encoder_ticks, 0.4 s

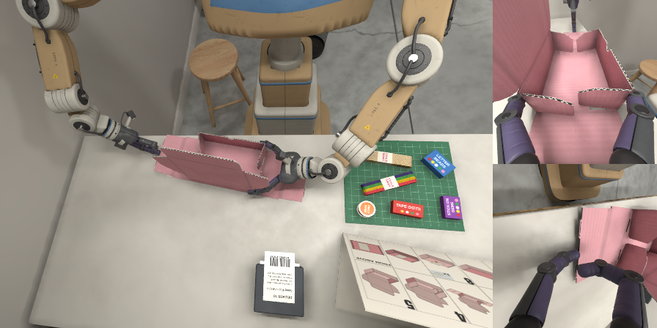R joints 75 64 -116 71 -38 34 23, 356 -429 816, 7 50 -86, 13 85 51, 0, tips 0 0 146, 0 11 108. L joints 62 1 -113 40 -7 46 145, 413 -77 844, -14 -88 -45, -99 15 0, 126, tips 0 80 141, 0 -78 142. Torso joints 553. Base. Camera 659 20 1573, -33 -16 -93, -8 99 -15
2903,2775,723,2857,1620,2434,2315,0,0,0,146,0,11,108,2754,2063,764,2499,1973,2568,3694,126,0,80,141,0,-78,142,553,0,0,2048

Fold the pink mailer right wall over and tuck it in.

2908,2779,732,2887,1615,2412,2328,0,0,1,146,0,11,109,2745,2057,763,2485,1976,2572,3692,126,0,55,149,0,-39,150,553,0,0,2048
